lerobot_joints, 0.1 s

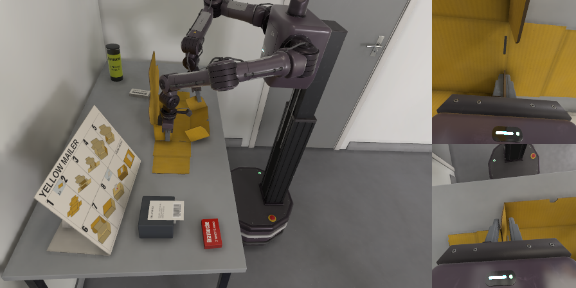R joints 93 28 -116 99 -71 13 160, 397 -120 87, -25 0 -97, 1 100 0, 21. L joints 85 20 -117 71 -60 3 142, 548 132 22, 4 0 -100, 2 100 0, 2. Torso joints 775. Base. Camera 498 1140 855, -13 -75 -64, -99 8 11
{"right_j1.pos": 93.1, "right_j2.pos": 28.2, "right_j3.pos": -115.5, "right_j4.pos": 98.8, "right_j5.pos": -70.9, "right_j6.pos": 12.5, "right_j7.pos": 159.6, "right_grip.pos": 19, "left_j1.pos": 85.2, "left_j2.pos": 19.9, "left_j3.pos": -117.3, "left_j4.pos": 70.7, "left_j5.pos": -59.7, "left_j6.pos": 3.1, "left_j7.pos": 141.9, "left_grip.pos": 2, "t1.pos": 775.0, "forward.pos": 0.0, "left.pos": 0.0, "turn_left.pos": 0.0}

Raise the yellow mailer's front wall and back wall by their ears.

{"right_j1.pos": 93.1, "right_j2.pos": 28.2, "right_j3.pos": -115.5, "right_j4.pos": 98.6, "right_j5.pos": -71.0, "right_j6.pos": 12.7, "right_j7.pos": 159.4, "right_grip.pos": 18, "left_j1.pos": 83.9, "left_j2.pos": 18.2, "left_j3.pos": -118.0, "left_j4.pos": 67.6, "left_j5.pos": -60.0, "left_j6.pos": 5.5, "left_j7.pos": 140.3, "left_grip.pos": 0, "t1.pos": 774.2, "forward.pos": 0.0, "left.pos": 0.0, "turn_left.pos": 0.0}
